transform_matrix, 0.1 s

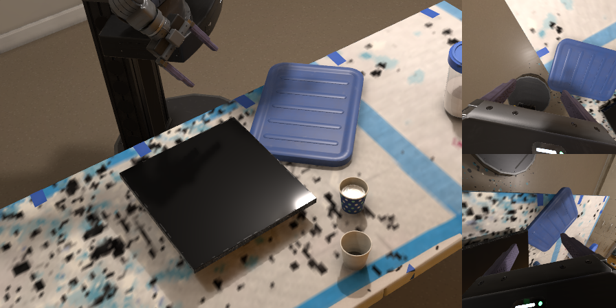R 251 -415 245, 56 16 -81, 39 81 44, 104. L 461 -33 285, 0 0 -100, 0 -100 0, 110. Camera 725 -1697 1298, -22 66 -71, 97 23 -8
right matrix: -0.725 0.394 0.565 0.251 0.566 0.808 0.163 -0.415 -0.392 0.438 -0.809 0.245; gripper: 0.104
left matrix: 1.000 0.000 -0.001 0.461 0.000 -1.000 0.001 -0.033 -0.001 -0.001 -1.000 0.285; gripper: 0.110

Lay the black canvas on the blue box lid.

right matrix: -0.619 0.424 0.661 0.246 0.664 0.733 0.151 -0.426 -0.421 0.532 -0.735 0.228; gripper: 0.100
left matrix: 1.000 0.001 0.000 0.461 0.001 -1.000 0.000 -0.033 0.000 0.000 -1.000 0.285
